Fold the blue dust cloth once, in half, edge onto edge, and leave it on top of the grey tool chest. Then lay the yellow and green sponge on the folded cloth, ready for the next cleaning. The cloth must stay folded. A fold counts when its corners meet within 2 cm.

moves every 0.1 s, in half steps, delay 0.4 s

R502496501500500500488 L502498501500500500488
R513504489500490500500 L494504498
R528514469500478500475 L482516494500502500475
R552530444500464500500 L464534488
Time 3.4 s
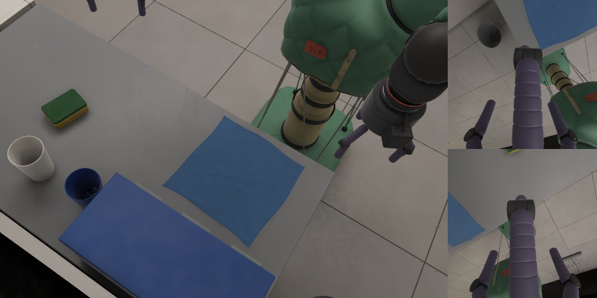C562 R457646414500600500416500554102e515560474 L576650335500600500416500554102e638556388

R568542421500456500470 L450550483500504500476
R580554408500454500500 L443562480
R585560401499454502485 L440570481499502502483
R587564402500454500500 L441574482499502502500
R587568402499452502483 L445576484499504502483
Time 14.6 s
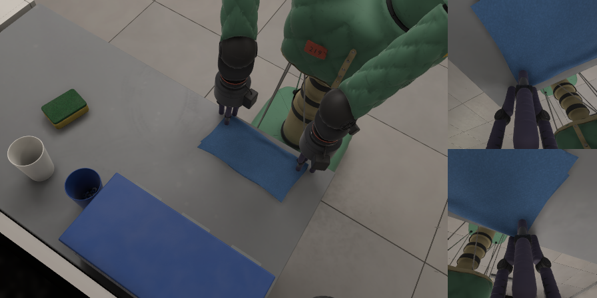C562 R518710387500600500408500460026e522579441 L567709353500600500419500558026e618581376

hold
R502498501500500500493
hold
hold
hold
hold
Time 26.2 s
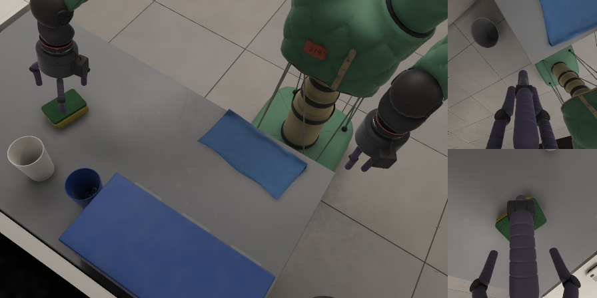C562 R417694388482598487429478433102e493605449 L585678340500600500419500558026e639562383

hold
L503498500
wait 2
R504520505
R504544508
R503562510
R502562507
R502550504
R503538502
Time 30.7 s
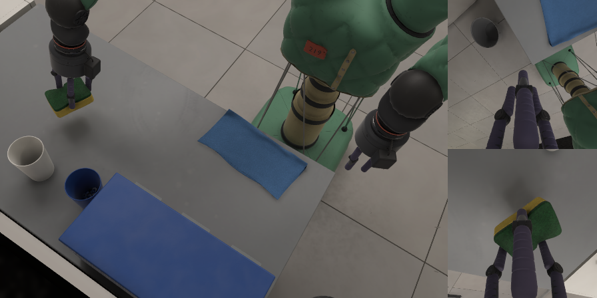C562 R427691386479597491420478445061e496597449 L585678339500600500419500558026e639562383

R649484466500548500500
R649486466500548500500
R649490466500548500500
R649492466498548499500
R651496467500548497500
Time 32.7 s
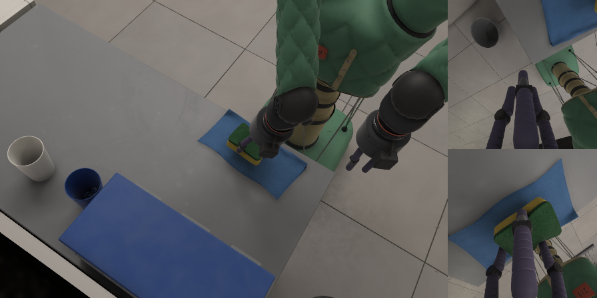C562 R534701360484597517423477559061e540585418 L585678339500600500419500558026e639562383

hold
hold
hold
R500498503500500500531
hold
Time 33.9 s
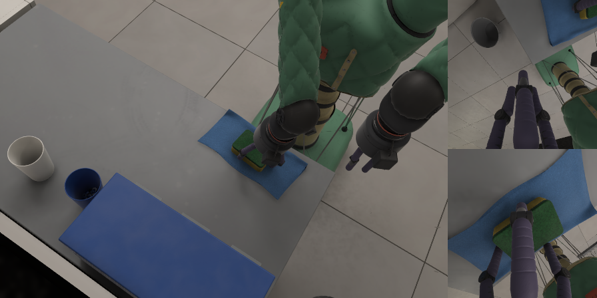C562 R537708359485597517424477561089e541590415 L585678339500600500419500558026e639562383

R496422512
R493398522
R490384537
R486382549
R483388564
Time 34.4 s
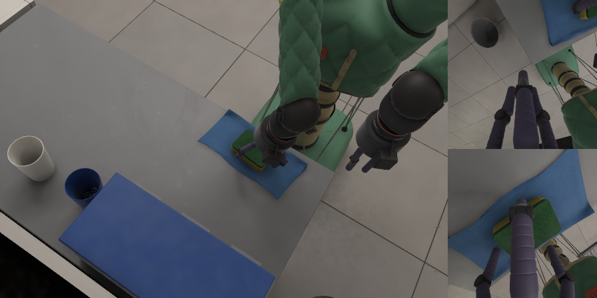C562 R537705359485597517424477561092e541589416 L585678339500600500419500558026e639562383

R477398575
R477414578
R479434572
R485458551
hold
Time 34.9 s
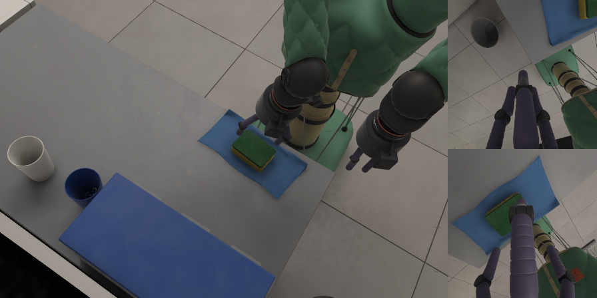C562 R534683367484597516424478561092e540570430 L585678339500600500419500558026e639562383

hold
R499494504
hold
hold
hold
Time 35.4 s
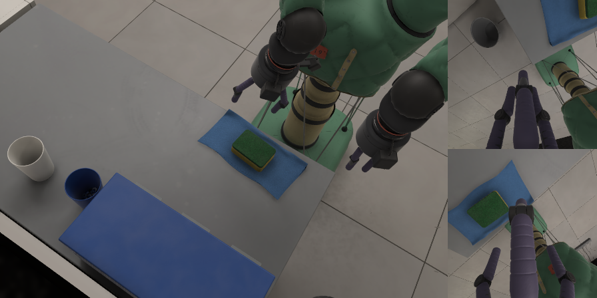C562 R531673378485597516424478561092e539563439 L585678339500600500419500558026e639562383

hold
R498498503
hold
hold
hold
hold
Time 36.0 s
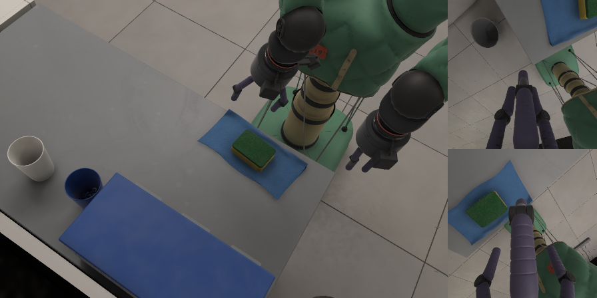C562 R531672378485597517424477561092e539563440 L585678339500600500419500558026e639562383

hold
hold
hold
hold
hold
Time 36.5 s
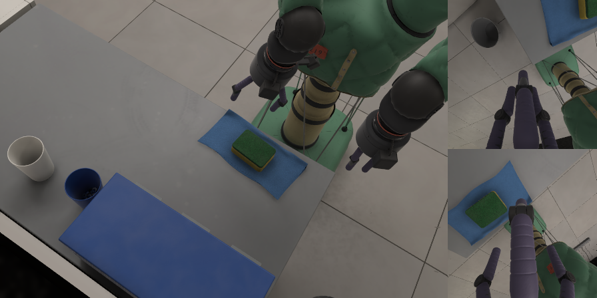C562 R531673378485597517424477561092e538563440 L585678339500600500419500558026e639562383

hold
hold
hold
hold
hold
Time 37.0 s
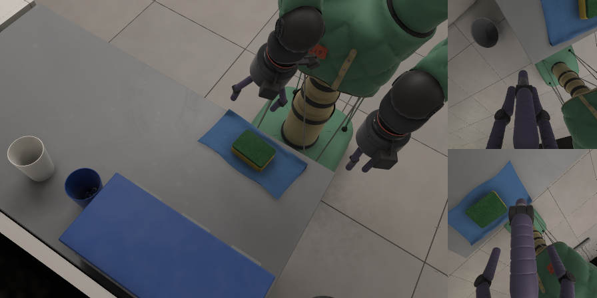C562 R531673378485597517424477561092e538563440 L585678339500600500419500558026e639562383

done
